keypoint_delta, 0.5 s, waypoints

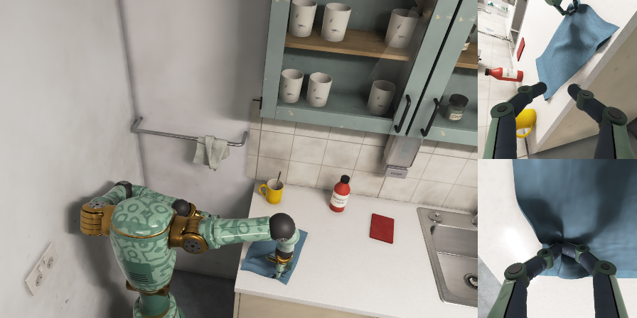R 224 1295 863, 0 100 0, 37 0 93, 0, tips 0 -1 95, 0 7 96. L -12 1161 990, 89 45 -10, -45 83 -32, 17, tips 0 14 96, 0 -14 97. Camera 1307, 3 64 77, 100 -5 0

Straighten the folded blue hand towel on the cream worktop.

R500496498t500528470i500462454 L500500500497503498501496501t500501500i500500500
